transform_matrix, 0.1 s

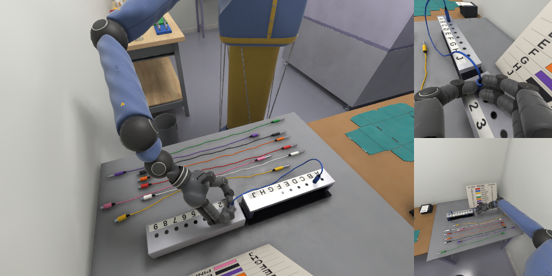R 921 -41 78, 8 76 -64, 100 -4 7, 4, tips 0 -22 160, 15 6 162, -15 4 160. Base. Camera 1154 -40 652, -66 -17 -73, -19 98 -5
matrix: -0.027 0.996 0.079 0.921 0.647 -0.043 0.762 -0.041 0.762 0.072 -0.643 0.078; gripper: 0.004; thumb: 0.000 -0.022 0.160; index: 0.015 0.006 0.162; middle: -0.015 0.004 0.160
base: 0.000 0.000 0.000

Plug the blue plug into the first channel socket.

matrix: -0.016 0.998 0.067 0.921 0.764 -0.031 0.645 -0.044 0.645 0.062 -0.761 0.073; gripper: 0.000; thumb: 0.000 -0.008 0.153; index: 0.015 -0.005 0.155; middle: -0.015 -0.005 0.155
